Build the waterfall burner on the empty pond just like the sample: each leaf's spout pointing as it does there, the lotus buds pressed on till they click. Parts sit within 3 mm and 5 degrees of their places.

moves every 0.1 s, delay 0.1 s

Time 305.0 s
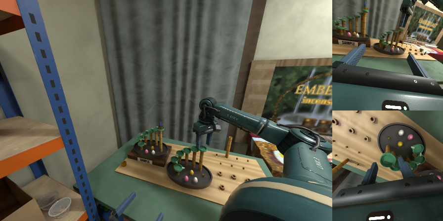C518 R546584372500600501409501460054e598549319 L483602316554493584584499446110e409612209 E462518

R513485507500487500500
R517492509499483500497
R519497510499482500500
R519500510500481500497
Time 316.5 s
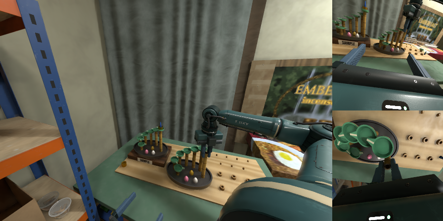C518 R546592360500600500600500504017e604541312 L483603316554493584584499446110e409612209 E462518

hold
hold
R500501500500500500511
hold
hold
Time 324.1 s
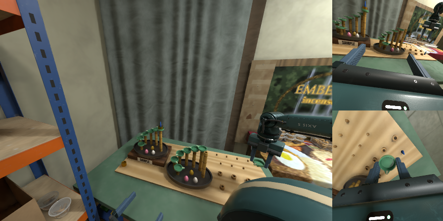C518 R605596353500600501559501420042e614524280 L483602316554493584584499446110e409612209 E462518

R485483502500518500500
R485483503500518500500
R487484502500517500500
R492490501500510501500
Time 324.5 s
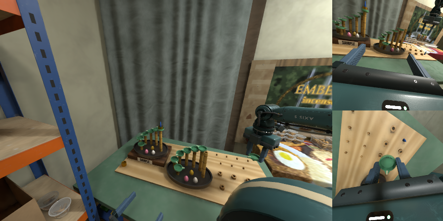C518 R598588354500600501535501406042e612521281 L483602316554493584584499446110e409612209 E462518

hold
R500500500500501500500
hold
hold
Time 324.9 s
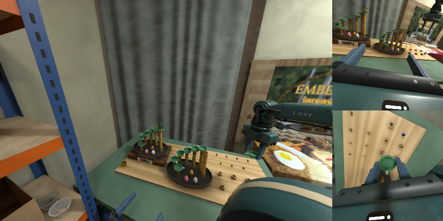C518 R596585354500600501526501403042e612520281 L483602316554493584584499446110e409612209 E462518

R492495502500507500500
R484490503500515500500e499499506
R481489502500518500500
R482490501500518500500
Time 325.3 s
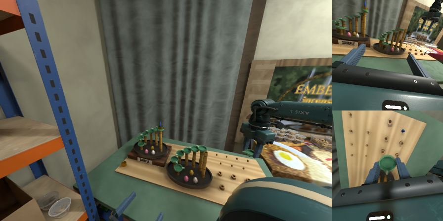C518 R593583355500600501515501401042e612520282 L483602316554493584584499446110e409612209 E462518

R482491500500518500500
R480491501500518501500
R478492502500518501500
R478493503500518500500
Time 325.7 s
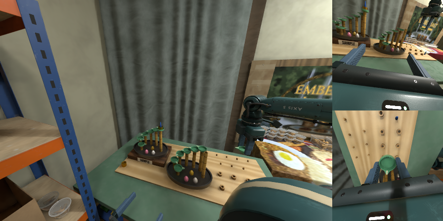C518 R585579356500600501487501401042e610518285 L483603316554493584584499446110e410612209 E462518

R478496504500518500500
R478498503500518500500
R478498503500518500500
R477498503500518501500
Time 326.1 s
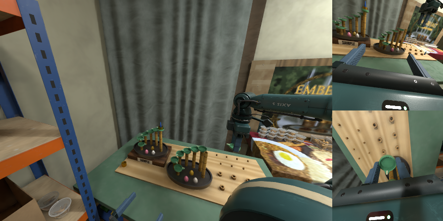C518 R575577357501600501460501408042e608516289 L483603316554493584584499446110e409612209 E462518

R476498503500518501500
R477497504500518500500
R477497504500518500500
R477496503500519500500
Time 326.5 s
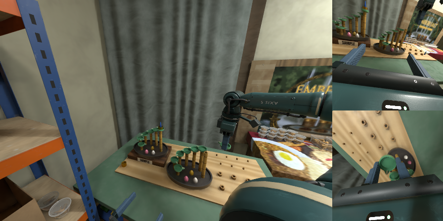C518 R565576359500600500437501422042e606516295 L483603316554493584584499446110e409612209 E462518

R477497503500519501500
R478498503500518501500
R478499503500518500500
R478500503500517500500
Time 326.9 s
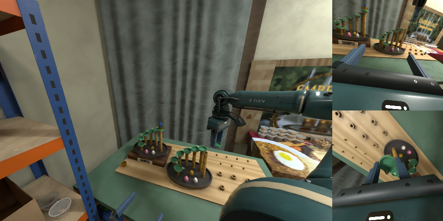C518 R555575360500600500418500443042e603516301 L483603316554493584584499446110e409612209 E462518

R482503503500515500500
R487507502500511500500
R493509501500506501500
R497509501
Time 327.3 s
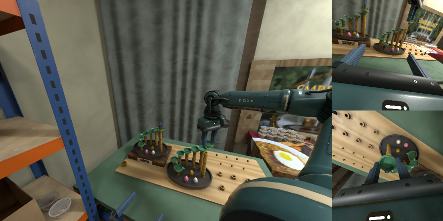C518 R547576361501600500407501463042e599516307 L483603316554493584584499446110e410612209 E462518

R500508500
R500507499
R500506500
R501505501
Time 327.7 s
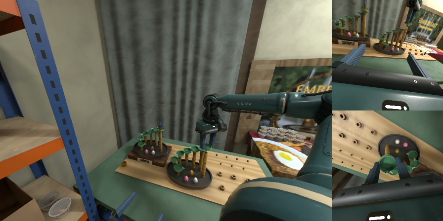C518 R547580361500600500407500464042e599517308 L483603316554493584584499446110e409612209 E462518

R501503500
hold
hold
hold
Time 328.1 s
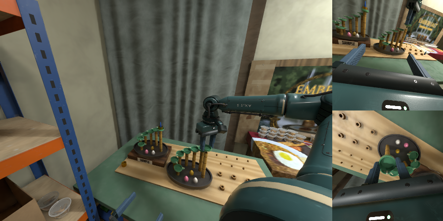C518 R547581361500600500407500464042e599518308 L483603316554493584584499446110e409612209 E462518

R500502501
R500504501
R500505500
R499504500
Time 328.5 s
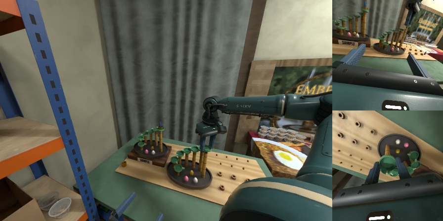C518 R547583361500600500407500464042e599518308 L483603316554493584584499446110e409612209 E462518

R499503500
R500502500
R500502500
R500503500
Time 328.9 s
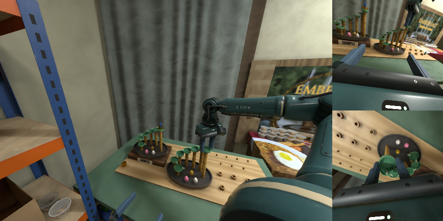C518 R547584361500600500407500464042e599519308 L483603316554493584584499446110e409612209 E462518

hold
hold
hold
R501500501
R501501501
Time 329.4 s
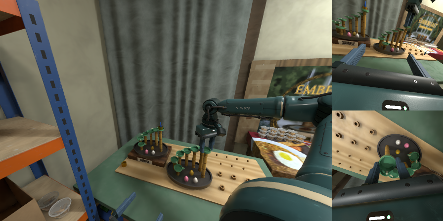C518 R547585361500600500407500464042e599519309 L483603316554493584584499446110e409612209 E462518

R500502500
R500503499
R500503499
R500502500
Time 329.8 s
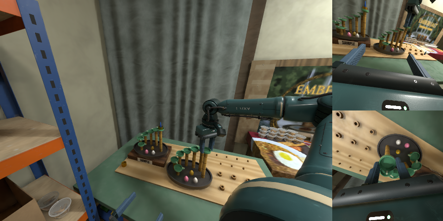C518 R547585361500600500407500464042e600519309 L483603316554493584584499446110e409612209 E462518

hold
hold
R500501500500499500512
hold
hold
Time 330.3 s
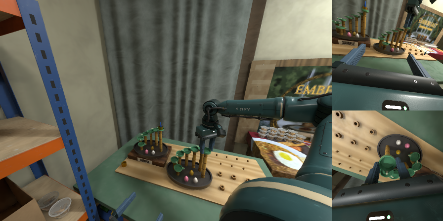C518 R547586361500600500407500464046e600519309 L483603316554493584584499446110e409612209 E462518

hold
R500497500
R501492500
R502488501501499500500
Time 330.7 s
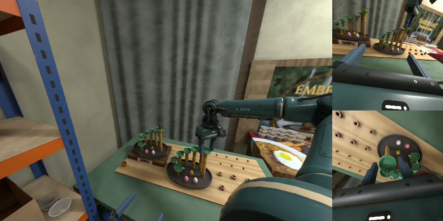C518 R547586361500600500407500463054e600519309 L483603316554493584584499446110e409612209 E462518

R501486501502497500500
R500484501504494501500
R500481501506491503500
R500484501505492503500
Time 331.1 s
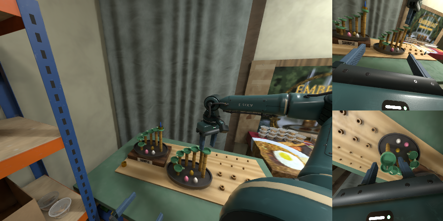C518 R547580362499600503409501459054e600517306 L483603316554493584584499446110e410612209 E462518

R500492501
hold
R499500500500500500500
hold
